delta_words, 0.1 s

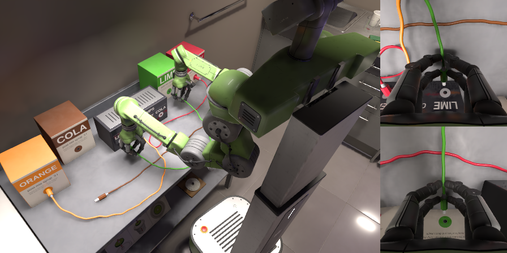R -4 967 1104, 4 100 -4, -67 0 -74, 1, tips 19 -9 147, 18 9 147, -18 14 146, -18 -13 146. L -205 965 748, 1 100 -1, -73 0 -68, 2, tips 19 7 148, 18 -11 147, -18 -13 146, -18 14 146. Base. Camera 1025, 3 73 68, 100 -4 0

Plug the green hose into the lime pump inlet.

R left 2 away 2 close 1t500531481i500460472m500461475r500539476 L left 2 away 1 close 2t500469480i500541472m500537476r500463477 B500500500
